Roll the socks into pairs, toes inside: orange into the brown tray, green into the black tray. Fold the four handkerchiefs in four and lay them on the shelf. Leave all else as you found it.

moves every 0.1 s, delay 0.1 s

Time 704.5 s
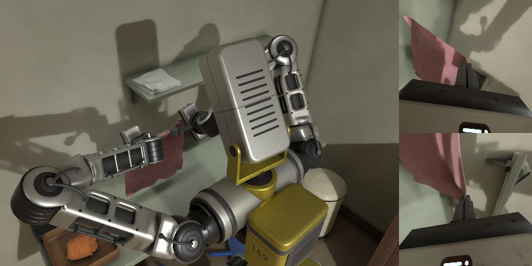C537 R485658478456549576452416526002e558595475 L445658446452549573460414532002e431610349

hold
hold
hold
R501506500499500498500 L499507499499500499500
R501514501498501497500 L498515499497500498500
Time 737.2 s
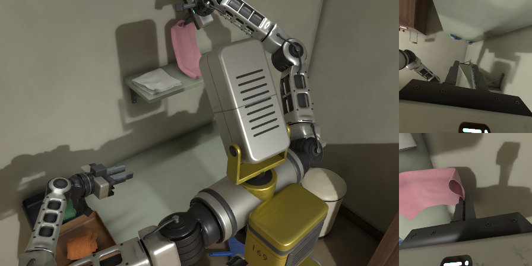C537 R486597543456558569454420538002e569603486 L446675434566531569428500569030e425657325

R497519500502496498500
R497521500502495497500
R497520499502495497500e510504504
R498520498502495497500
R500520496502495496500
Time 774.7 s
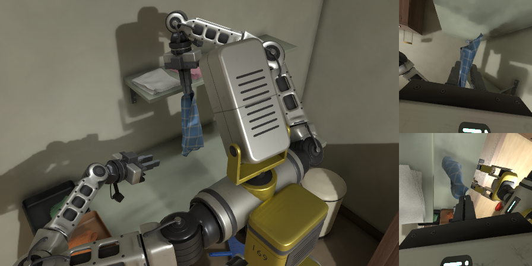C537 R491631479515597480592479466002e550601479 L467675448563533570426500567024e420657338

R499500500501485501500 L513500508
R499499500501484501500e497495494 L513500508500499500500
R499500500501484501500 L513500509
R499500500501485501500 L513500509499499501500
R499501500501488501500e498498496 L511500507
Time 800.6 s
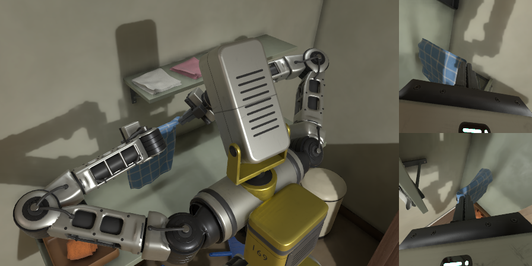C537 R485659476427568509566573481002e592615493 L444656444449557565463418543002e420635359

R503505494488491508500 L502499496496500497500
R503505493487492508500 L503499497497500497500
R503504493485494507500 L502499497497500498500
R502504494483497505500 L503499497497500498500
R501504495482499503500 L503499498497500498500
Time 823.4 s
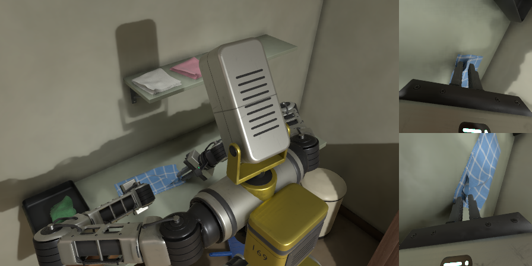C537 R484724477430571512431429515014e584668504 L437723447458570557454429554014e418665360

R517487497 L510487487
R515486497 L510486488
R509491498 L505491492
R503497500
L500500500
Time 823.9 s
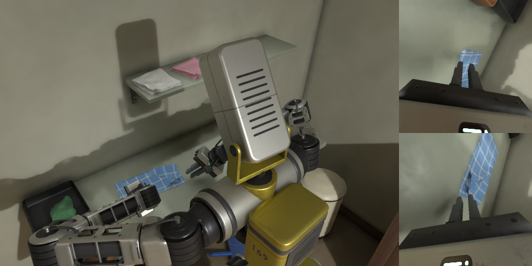C537 R490718476430571512431429515014e591665503 L441718442458570557454429554014e418663357

hold
hold
hold
R501499501497501500500 L504498506498501498503
R503498503493502500504e507492500 L508496513495502496508
R506498506488503500500 L512495521492503494500
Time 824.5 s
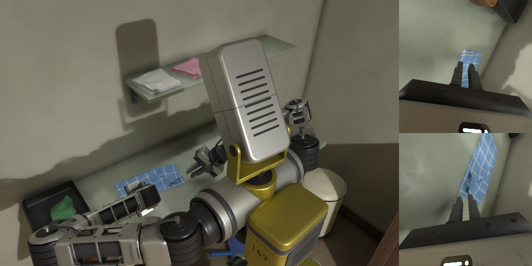C537 R491718476430571511431430518015e592663503 L442717444460573556453431556022e418662361

R507497507485504500503 L515493526491504492504
R506496508485504501500 L517493529490504492500
R505497508484504501503 L517495529490504493505
R505498508484504500500 L517497529490504493500e510490537
R504498508485504500503 L516498529490503492503
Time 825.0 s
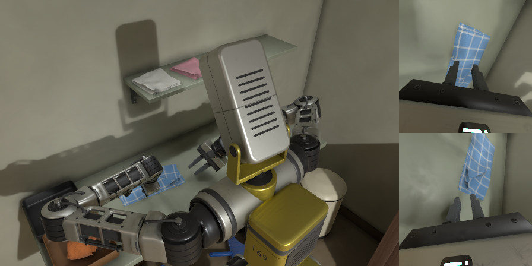C537 R494716480430572495434438542024e600659501 L451714459475586544450450570031e421657381

R503499508484503500500 L516499530491503493500
R502499508484503501503 L516501530491503495504
R502499508484504501500 L515502529490503496500
R502500508484504500500 L514503529490504496503
R500501508484504500500 L513505530490504497500
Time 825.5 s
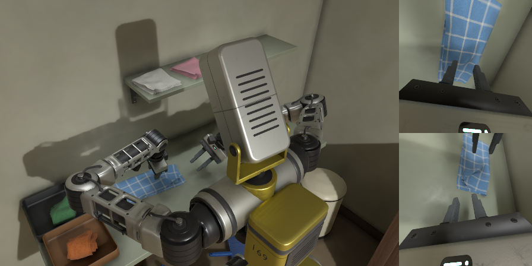C537 R495716485429567478438456565030e603658500 L460715478488596526450472582041e431656401

R499501508484504500505 L513507530490503498500
R499501509484504501500 L514508529491504497500
R498501510485504501503 L513510527492504496503
R497502510485504500500 L509511520494503497500
R496503511484504500503 L506510513496502498500
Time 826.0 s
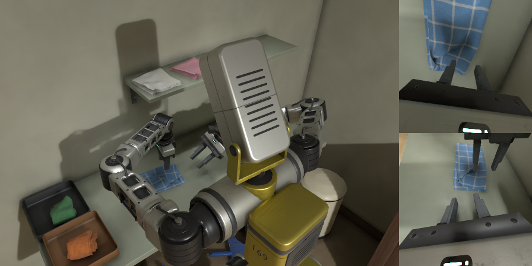C537 R494716490427559466443476579038e603663500 L466719492496599510455489588044e449660418

R495503511484504501500 L502506507
R495503511485504501500
R496503509488503500500
R496502506491502500500
R498501504
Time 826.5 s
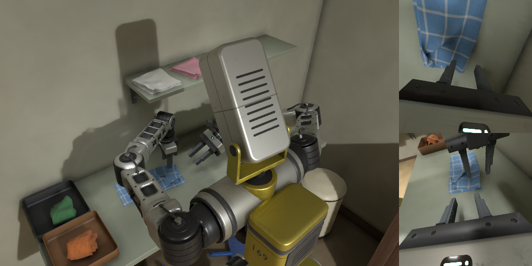C537 R492718496424548455449499586041e599669500 L467721494497600508456492589044e451660420

R500501501499501500500
hold
hold
R499501496500499500500
R499501492500499500496
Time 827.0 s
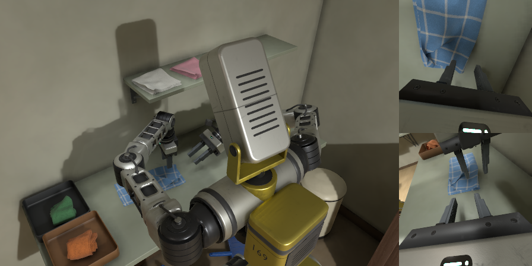C537 R492718496424547455449500586041e599669500 L467721494497600508456491589044e451660420

R498502487500498500500
R497504483500498499500e497497502
R495505481501498499500
R493504483501498500495
R492504485500498500500
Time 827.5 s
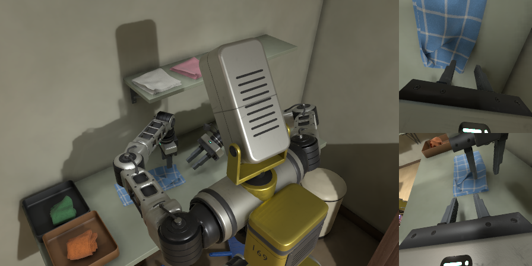C537 R489720487426548453446500584032e597669501 L467721494497600508456491589044e451661420

R490505486500498499500
R488506487
R487506488501499499500
R487507489
R487507490501499500497
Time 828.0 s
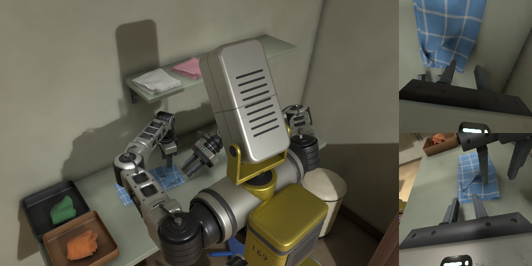C537 R484723480428549451444500583032e590671502 L467721494497600508456491589044e451661420

R490506492
R493504494500500499500
R496502497
hold
hold
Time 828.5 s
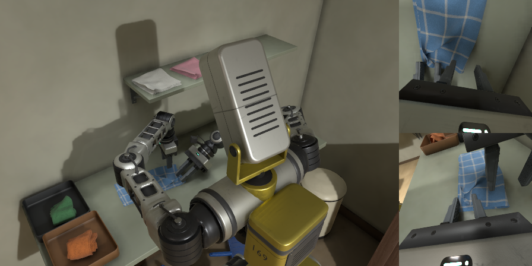C537 R479725477429550451444500583029e586672502 L467721494497600508456491589044e451661420

R501500500500500500487
R501500499500500500478
R501500498
hold
hold
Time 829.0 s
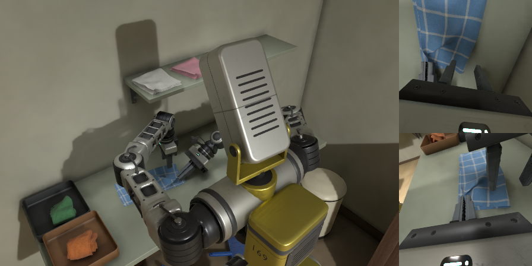C537 R480725476429550451444500583003e586672502 L467721494497600508456491589044e451661420

R500500500500500500495
hold
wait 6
R502499499501499501500
R503498498502499501500
R505497497503498502500
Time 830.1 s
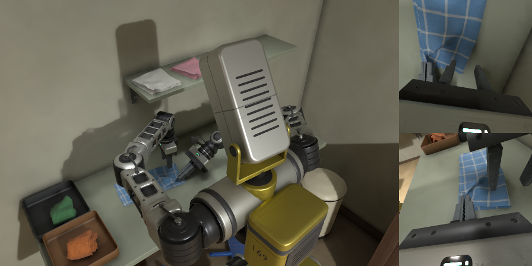C537 R481725476428550451443498582002e587671502 L467721494497600508456491589044e451661420

R506496497505497503500
R507498496506496504500
R507500496506495504500
R507501495507494505500
R507501496508494505500
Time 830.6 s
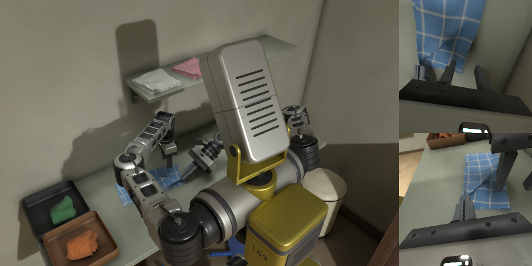C537 R484724474429550451438487577002e591671502 L467721494497600508456491589044e451661420

R505501497507496504500
R503501497505497503500
R502500498502498502500
hold
hold
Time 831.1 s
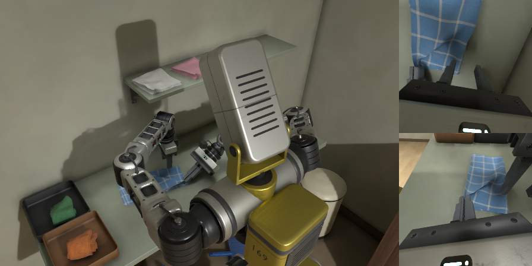C537 R486724473428550451434476572002e593672501 L467721494497600508456491589044e451661420

hold
L502502499500502500500
L503505498500503500500
L504508498500503501500
L506509497500503501500
L507510497500503500500e500501500
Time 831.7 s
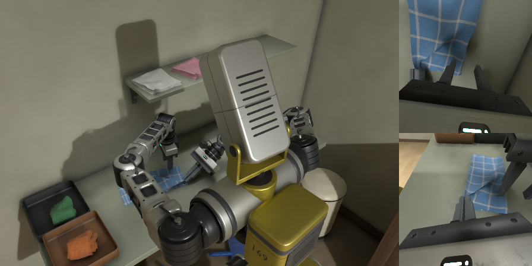C537 R486724473428550451434476572002e593672501 L469724493496600508460491591044e451662420

L504511498
L503509498
L503506498
L501503499
hold
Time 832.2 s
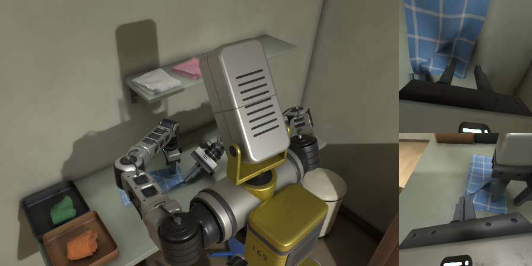C537 R486724473428550451434476572002e593672501 L471728492497600508461491592044e451663420

L500501500
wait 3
L500502500
hold
L500503500
hold
hold
L500502500
hold
hold
R501500500
R502501499
R502501498
R502500498
